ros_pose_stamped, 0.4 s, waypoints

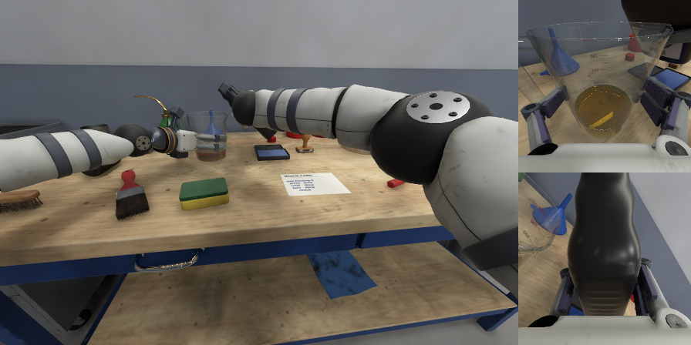R 768 -43 149, 99 -5 -14, 7 -67 73, 56. L 742 89 65, 81 -53 -24, -55 -84 0, 114. Camera 173 -10 225, 89 -10 -45, -11 -99 0
right_pose: {position: {x: 0.7684, y: -0.0430, z: 0.1488}, orientation: {x: 0.698, y: 0.290, z: 0.591, w: 0.280}}
right_gripper: {position: 0.0559}
left_pose: {position: {x: 0.7418, y: 0.0893, z: 0.0647}, orientation: {x: 0.755, y: -0.226, z: 0.590, w: 0.173}}
left_gripper: {position: 0.1140}

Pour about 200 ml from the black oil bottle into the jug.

right_pose: {position: {x: 0.7678, y: -0.0426, z: 0.1552}, orientation: {x: 0.740, y: 0.206, z: 0.616, w: 0.173}}
right_gripper: {position: 0.0461}
left_pose: {position: {x: 0.7416, y: 0.0892, z: 0.0649}, orientation: {x: 0.757, y: -0.222, z: 0.590, w: 0.171}}
left_gripper: {position: 0.1049}
